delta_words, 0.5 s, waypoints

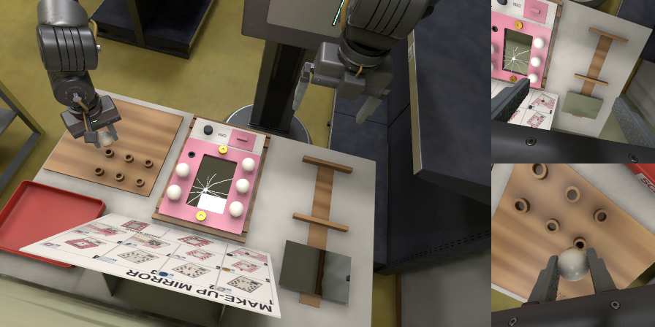R -297 675 416, 0 100 0, -83 0 -56, 35. L 196 413 344, 0 100 0, 98 0 -18, 110. Base. Camera 767, 9 88 47, 100 -10 0

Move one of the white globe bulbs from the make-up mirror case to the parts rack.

R left 14 down 12 cw 2 close 6 L right 0 B500500500
